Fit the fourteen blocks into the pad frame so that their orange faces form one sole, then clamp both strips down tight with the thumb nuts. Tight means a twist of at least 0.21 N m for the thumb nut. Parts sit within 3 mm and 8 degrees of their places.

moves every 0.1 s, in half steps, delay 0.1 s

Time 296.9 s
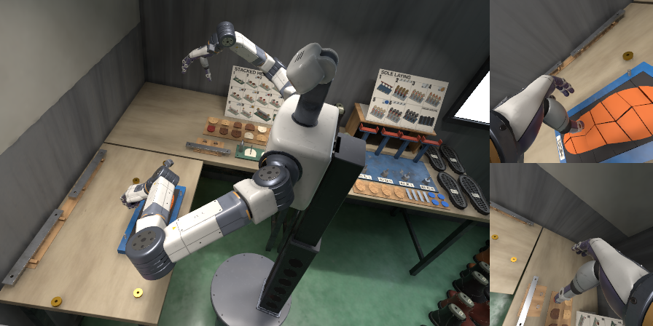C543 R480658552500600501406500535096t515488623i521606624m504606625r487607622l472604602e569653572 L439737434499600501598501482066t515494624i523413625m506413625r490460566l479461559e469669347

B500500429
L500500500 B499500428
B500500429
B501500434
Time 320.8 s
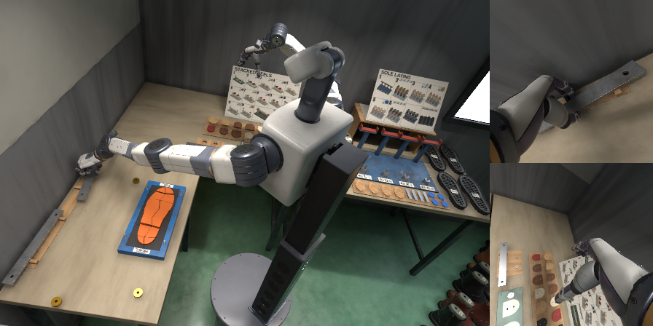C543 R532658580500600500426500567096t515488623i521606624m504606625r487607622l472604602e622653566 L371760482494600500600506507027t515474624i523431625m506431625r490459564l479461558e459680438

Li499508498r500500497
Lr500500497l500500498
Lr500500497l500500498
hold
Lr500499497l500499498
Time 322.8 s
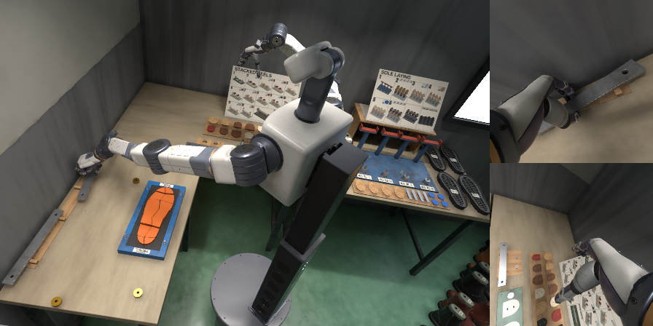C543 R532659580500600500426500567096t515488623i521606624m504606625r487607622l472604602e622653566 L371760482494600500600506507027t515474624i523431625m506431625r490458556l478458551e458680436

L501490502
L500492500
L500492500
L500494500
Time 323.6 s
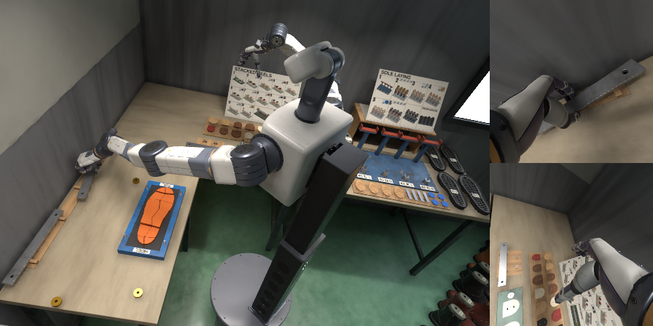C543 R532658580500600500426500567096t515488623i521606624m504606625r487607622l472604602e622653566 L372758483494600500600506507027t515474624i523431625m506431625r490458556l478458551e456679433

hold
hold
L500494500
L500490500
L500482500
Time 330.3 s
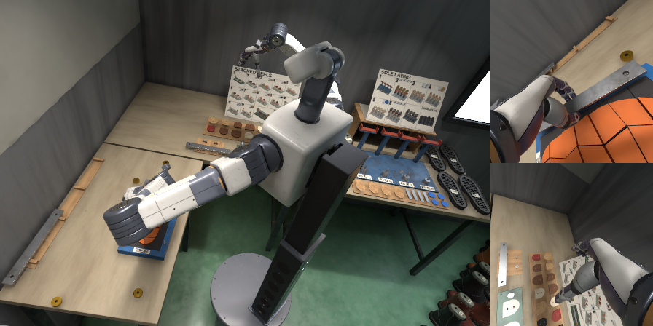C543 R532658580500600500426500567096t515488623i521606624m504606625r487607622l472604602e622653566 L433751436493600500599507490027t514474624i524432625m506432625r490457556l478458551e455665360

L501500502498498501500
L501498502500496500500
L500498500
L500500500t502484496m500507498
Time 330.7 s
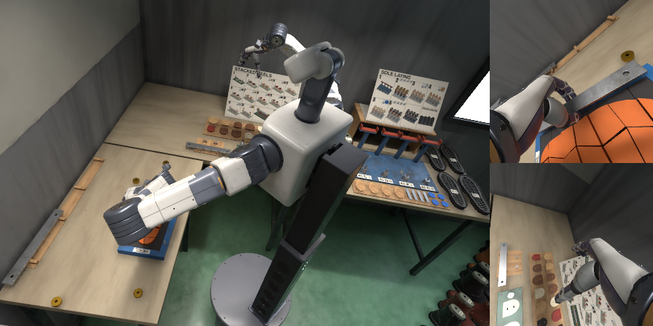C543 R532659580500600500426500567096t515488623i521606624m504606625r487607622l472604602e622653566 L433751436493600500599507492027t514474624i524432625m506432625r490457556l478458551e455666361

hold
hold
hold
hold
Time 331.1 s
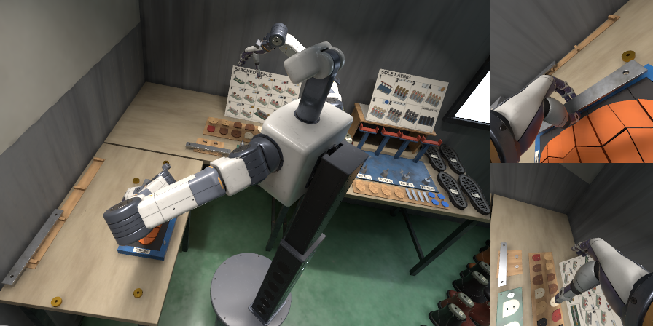C543 R532658580500600500426500567096t515488623i521606624m504606625r487607622l472604602e622653566 L433751436493600500599507492027t515474624i524432625m506431625r490457556l478458551e455666361

hold
hold
hold
L498498501
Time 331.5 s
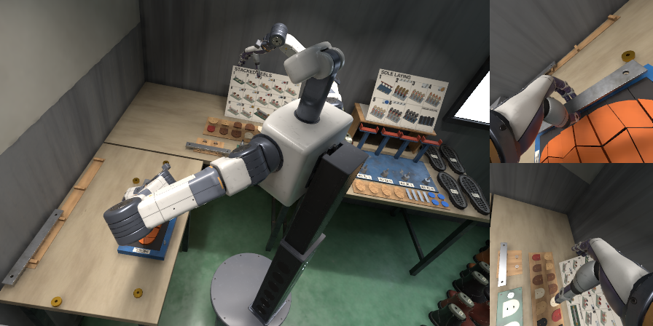C543 R532658580500600500426500567096t515488623i521606624m504606625r487607622l472604602e622653566 L433751436493600500599507492027t515474624i524432625m506431625r490457556l478458551e455666361

L498498501498500501500
L498500501
L500502500498500501500
L500504500
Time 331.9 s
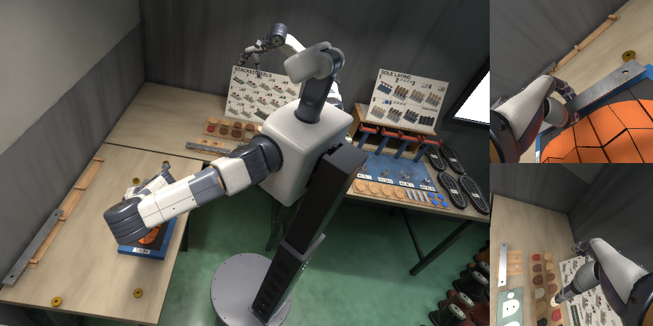C543 R532658580500600500426500567096t515488623i521606624m504606625r487607622l472604602e622653566 L432751436492600499599508492027t515474624i524432625m506431625r490457556l478458551e454666361

hold
L500502500
L502502499
L500504500
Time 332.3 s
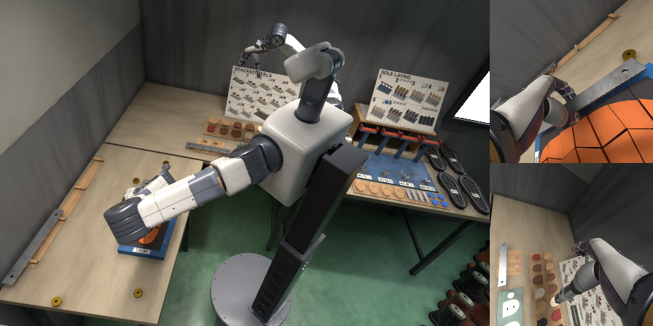C543 R532658580500600500426500567096t515488623i521606624m504606625r487607622l472604602e622653566 L432752436492600499599508492027t515474624i524432625m506431625r490457556l478458551e454667362

L500504500
hold
hold
L500500500
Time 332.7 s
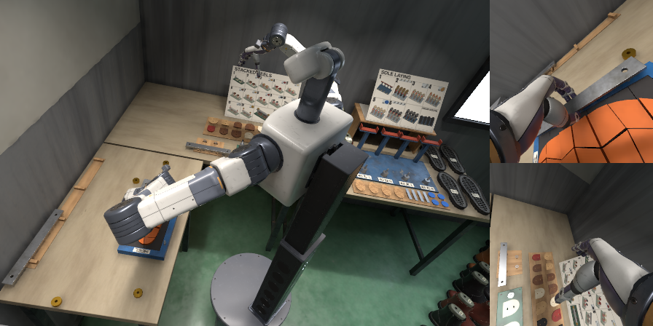C543 R532658580500600500426500567096t515488623i521606624m504606625r487607622l472604602e622653566 L432753436492600499599508492027t515474624i524432625m506431625r490457556l478458551e454667362

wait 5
L500498500498500501500
hold
L503500501
hold
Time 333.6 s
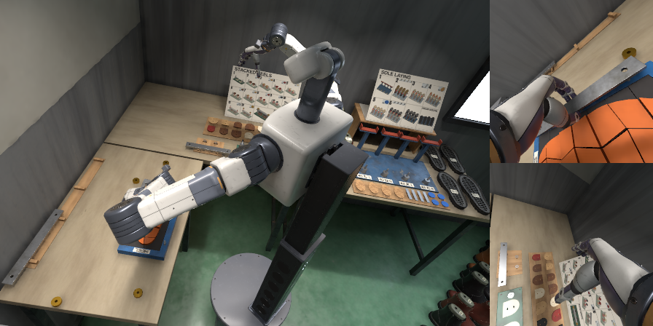C543 R532658580500600500426500567096t515488623i521606624m504606625r487607622l472604602e622653566 L432753436492600498599508492027t515474624i524432625m506431626r490457556l478458551e454667362

L503500501497502499500
L503498501
hold
L502496499498500501500
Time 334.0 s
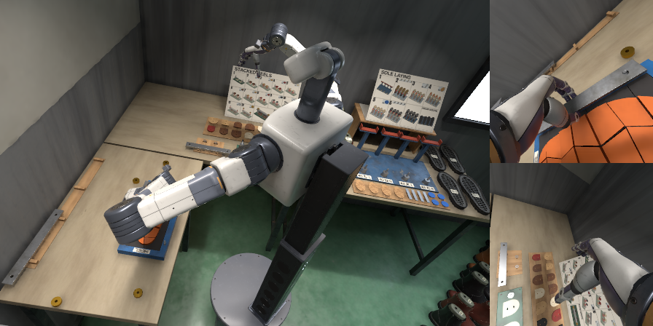C543 R532658580500600500426500567096t515488623i521606624m504606625r487607622l472604602e622653566 L433753436492600497599507491027t515474624i524432625m506431626r490457556l478458551e454667362

L502498499496500502500
L500498500496500500500
L500500500496500500500
Lt502485496i498509498m500508497
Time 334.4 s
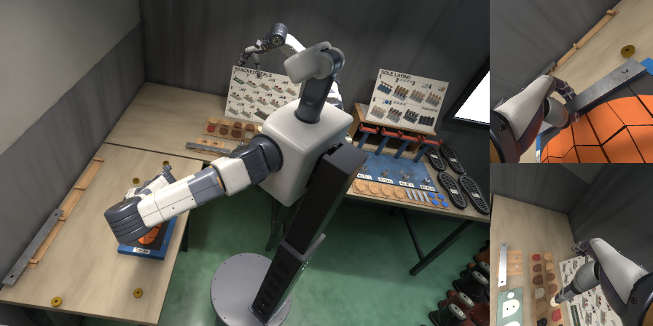C543 R532658580500600500426500567096t515488623i521606624m504606625r487607622l472604602e622653566 L433753436492600494599507491027t515474624i524432625m506431625r490457556l478458551e454668363

L501498502496500502500
hold
L501498502497500499500
hold
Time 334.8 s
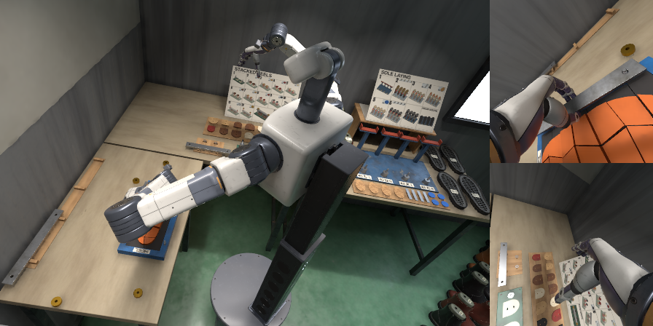C543 R532658580500600500426500567096t515488623i521606624m504606625r487607622l472604602e622653566 L433753436492599492599508491027t515474624i523432625m506432625r490457556l478458551e454668364

hold
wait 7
L498500501
L498498501503500501500
L500498500
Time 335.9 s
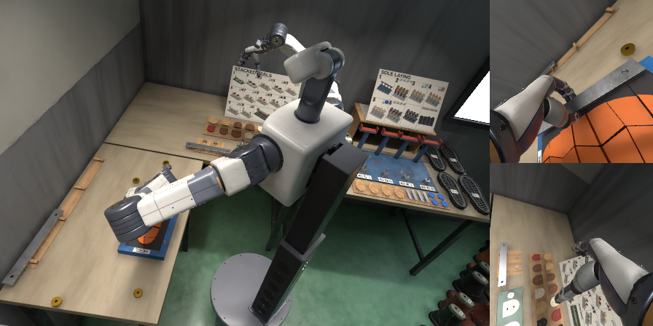C543 R532658580500600500426500567096t515488623i521606624m504606625r487607622l472604602e622653566 L433753436492599493599507490027t515474624i523432625m506432625r490457556l478458551e454668364

L501498497503500501500
L499500498504500500500
hold
L500498500504500500500
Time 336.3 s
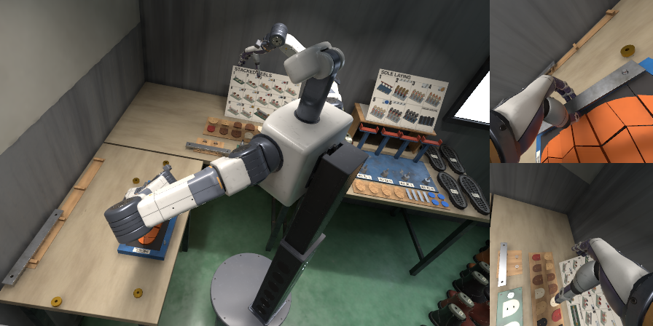C543 R532658580500600500426500567096t515488623i521606624m504606625r487607622l472604602e622653566 L433753436492600495599508490027t515474624i523432625m506432625r490457556l478458551e454668363

hold
hold
L502500499
hold
hold
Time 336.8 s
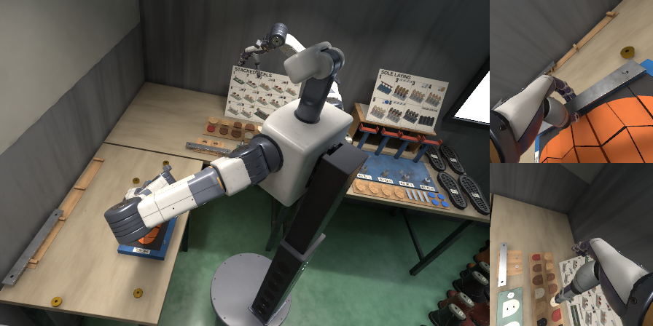C543 R532658580500600500426500567096t515488623i521606624m504606625r487607622l472604602e622653566 L433753436492600496599508491027t515474624i523432625m506432625r490457556l478458551e454668363

Lt500485496m500507498
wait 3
L500500500
hold
L498500501
hold
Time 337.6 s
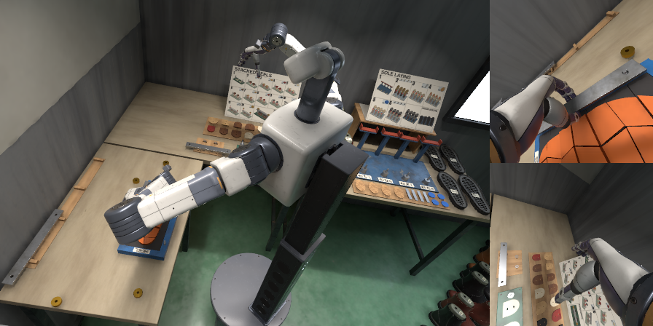C543 R532658580500600500426500567096t515488623i521606624m504606625r487607622l472604602e622653566 L433753436492600496599508491027t515474624i523432625m506431625r490457556l478458551e454668363

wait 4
L500500500t501492498i500504499m500504499
Lt501500500i500501500m500501500
Lt500502500i500498500m500498500
Lt500504500i500496500m500496500
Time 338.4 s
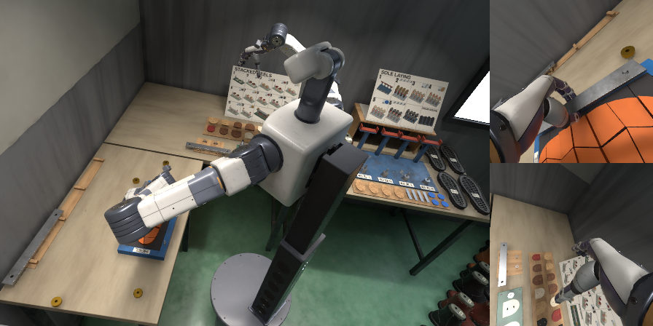C543 R532658580500600500426500567096t515488623i521606624m504606625r487607622l472604602e622653566 L432754436492600496599508491029t515475625i523431625m506431626r490457556l478458551e454668363

Li500496500m500496500
Li500498500
Lt500504500
Lt499505500
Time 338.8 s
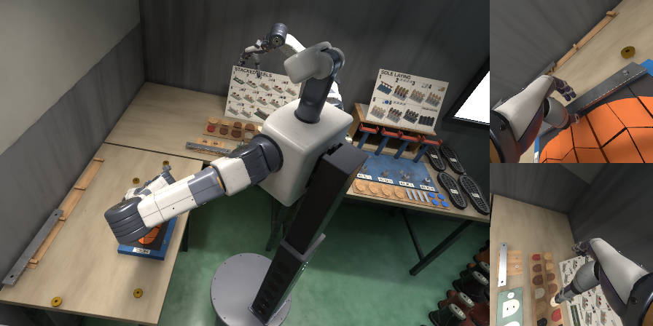C543 R532659580500600500426500567096t515488623i521606624m504606625r487607622l472604602e622653566 L432753436492600496599508491034t515476624i523427625m506427626r490457556l478458551e454668363

hold
Lt499506501
L502500499
Lt499506501
Lt499507501
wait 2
Lt499508500
hold
Lt499508500
hold
Lt499511501i500498500m500498500r500501502l500501501
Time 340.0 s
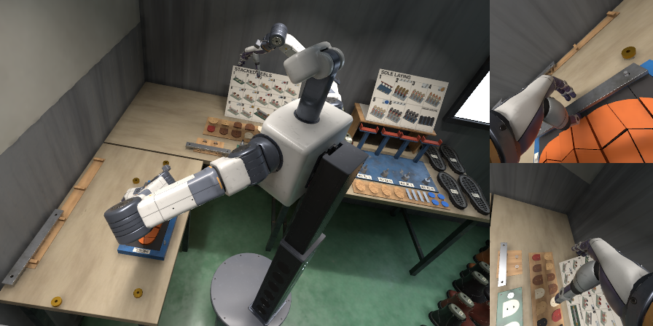C543 R532659580500600500426500567096t515488623i521606624m504606625r487607622l472604602e622653566 L432753436491600496599508491036t515478624i523427625m506427626r490457556l478458551e454668363

Lt499512501r500503503l500500503
L506498499r500502506l500501504
L508496498t499512500r500501504
L509494500t499512500l501502504
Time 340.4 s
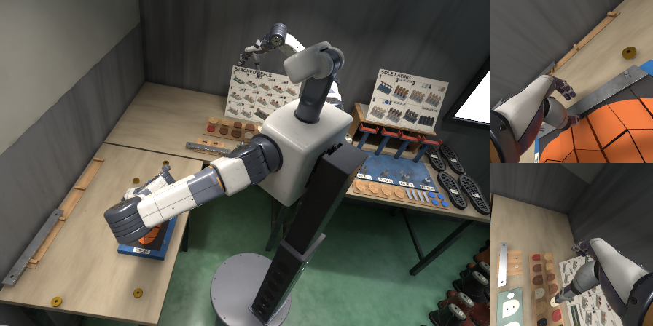C543 R532659580501600500426500567096t515488623i521606624m504606625r487607622l472604602e622653566 L432753436491600496599508491039t515479624i523425625m506425626r490460561l478459555e454667363

L509494500t499513500r500500502
L509492500r500500502l501501503
L509492500t500513501r500500502
L509494500r500500502
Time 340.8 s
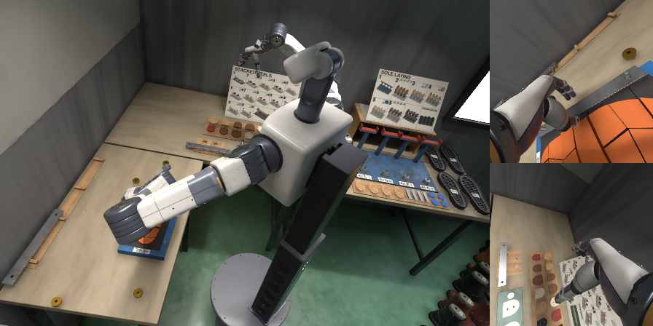C543 R532658580500600500426500567096t515488623i521606624m504606625r487607622l472604602e622653566 L432751436491600496599509491041t514482624i523425625m506425626r490460564l479461559e454667362

L507498501r500500502l500500501
Lr500500502
hold
hold
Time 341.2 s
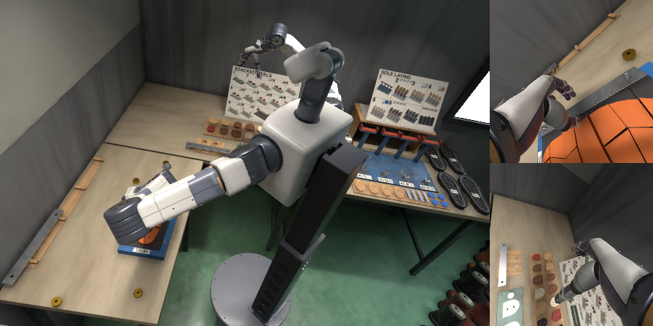C543 R532659580500600500426500567096t515488623i521606624m504606625r487607622l472604602e622653566 L432751436491600496599508491042t514482624i523425625m506425626r490460566l479461560e454667362

Lt501510500
hold
Lt501505500
Lt500494500
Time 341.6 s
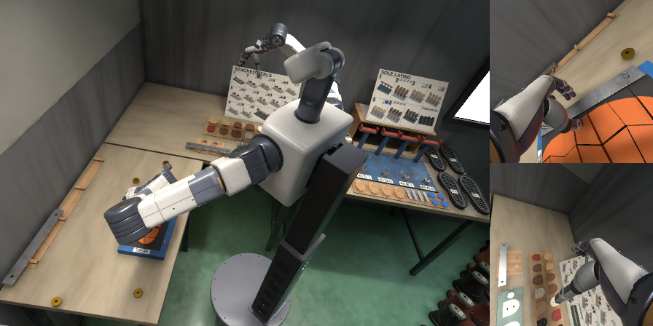C543 R532658580500600500426500567096t515488623i521606624m504606625r487607622l472604602e622653566 L433751436492600496599508491051t515491624i523425625m506425626r490460566l479461560e454667362

Lt500491500
hold
L500496500t500511500i500485500m500486500
L500490500t500524500i500474500m500474499e498490501
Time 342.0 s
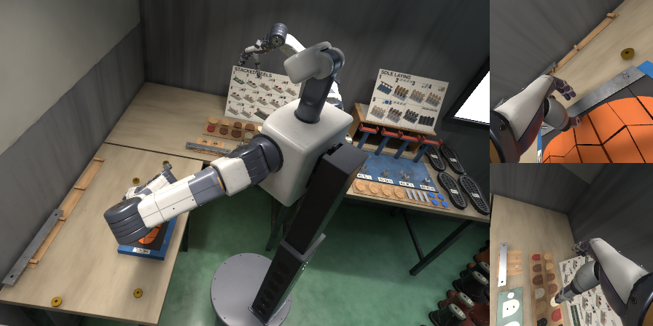C543 R532658580500600500426500567096t515488623i521606624m504606625r487607622l472604602e622653566 L433751436492600496599508491049t515486625i523421626m506421626r490460566l479461560e454667362

L498478501502500499500t500527498i500475499m500473499
L496466500502502499500m500483499
L486460498503506501500i500493499
L475458499505510502500
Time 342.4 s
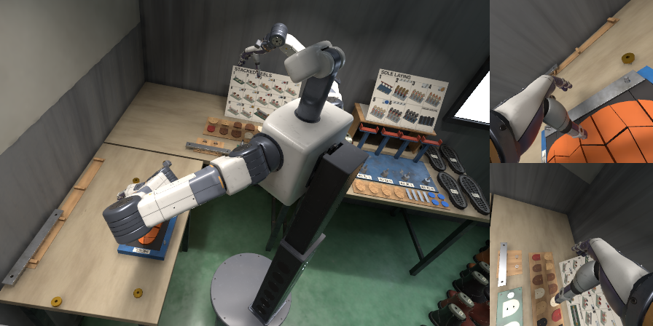C543 R532659580500600500426500567096t515488623i521606624m504606625r487607622l472604602e622652566 L432745436492600498599508489096t515512623i524395625m507394625r490460566l479461560e455663360

L471468501505512502500
L477480503504510500500
L485490501503506501500
hold
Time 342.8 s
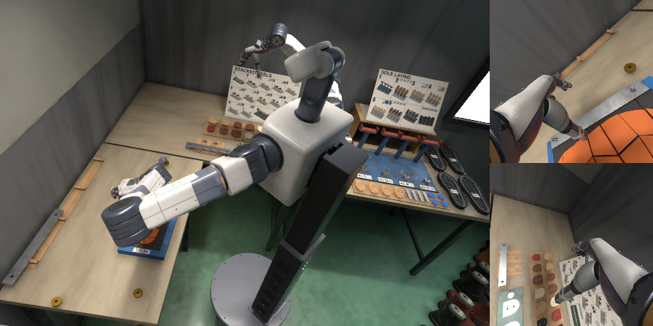C543 R532658579500600500426500567096t515488623i521606624m504606625r487607622l472604602e622652566 L427740437491600501598509482096t515512623i523396625m507394625r490460566l479461560e456659356

hold
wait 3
B500500504
B500500516
L500500500 B500500533
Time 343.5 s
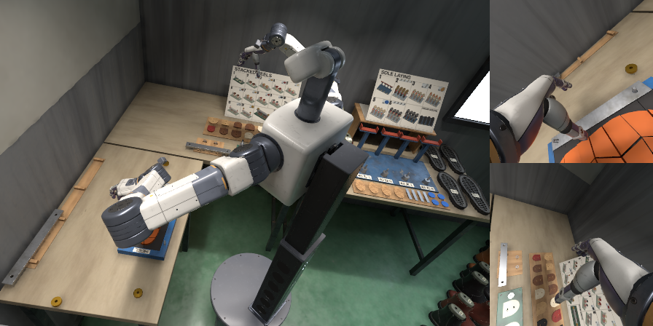C543 R530659579500600500425500566096t515488623i521606624m504606625r487607622l472604602e619652567 L427740434490600501598510484096t515512623i523396625m507394625r490460566l479461560e457659353

B500500550
B500500560
B500500562
B500500558
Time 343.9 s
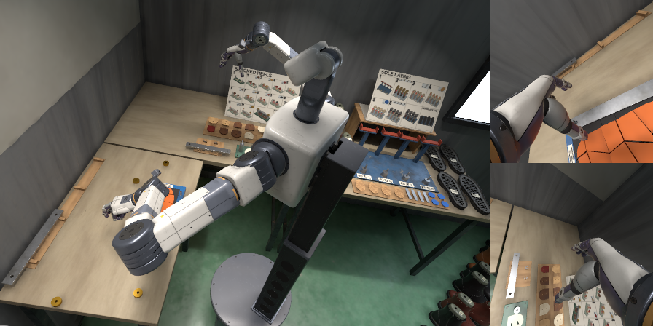C543 R508659570500600500416500554096t515488623i521606624m504606625r487607622l472604602e603652571 L428740412490600500600510498096t515512623i523396625m507394625r490460566l479461560e467659340

B500500549
B500500534
B500500515
hold
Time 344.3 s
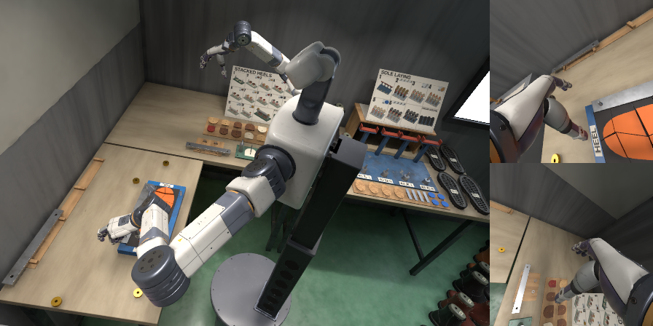C543 R491658560501600501410500543096t515488623i521606624m504606625r487607622l472604602e581652573 L432740392491600499599510511096t515512623i523396625m507394625r490460566l479461560e483659324

hold
hold
hold
hold
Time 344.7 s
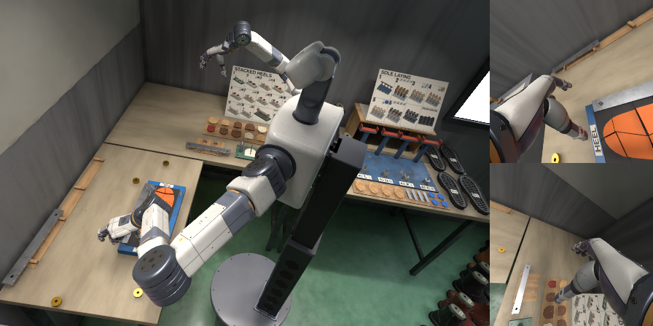C543 R491659561500600500410500543096t515488623i521606624m504606625r487607622l472604602e581652573 L432740393491600499599510511096t515512623i523396625m507394625r490460566l479461560e482659324

hold
hold
hold
hold
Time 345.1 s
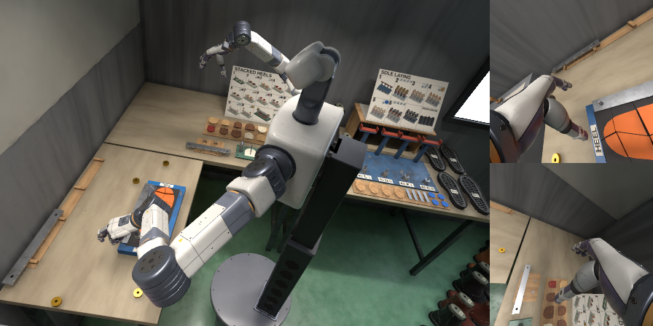C543 R491658560500600500410500543096t515488623i521606624m504606625r487607622l472604602e581652573 L432740393491600499599510511096t515512623i523396625m507394625r490460566l479461560e482659324

hold
hold
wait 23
L494502501
L487502500500502500500
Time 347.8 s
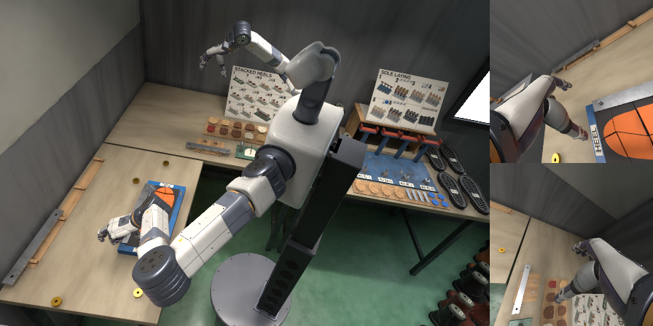C543 R491658560500600500410500543096t515488623i521606624m504606625r487607622l472604602e581652573 L432740393491600499599510511096t515512623i523396625m507394625r490460566l479461560e482659324

L473504500
L460508500500504500500
L446512500501506502500
L433514500501508502500
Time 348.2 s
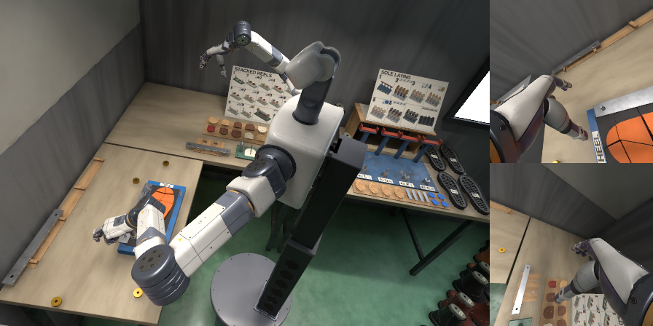C543 R491658560500600500410500543096t515488623i521606624m504606625r487607622l472604602e581652573 L425741393491600499599509509096t515512623i523396625m507394625r490460566l479461560e481660326

L420516498501508502500
L414516499501510502500
L411516496499510503500
L411514496499510503500
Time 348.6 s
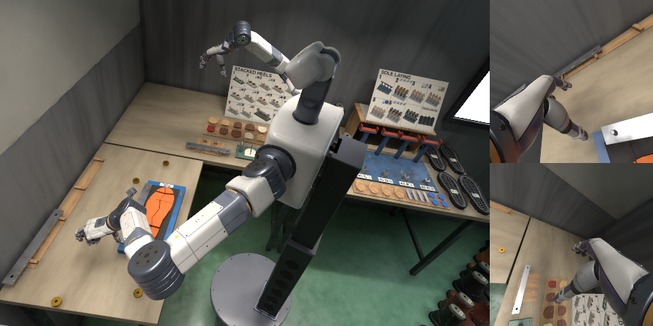C543 R491658560500600500410500543096t515488623i521606624m504606625r487607622l472604602e581652573 L411744393490599500599510504096t515512623i523396625m507394625r490460566l479461560e478662329

L411516496501508502500e472508537
L412518495501508502500
L411516496501510502500
L411516496499510503500
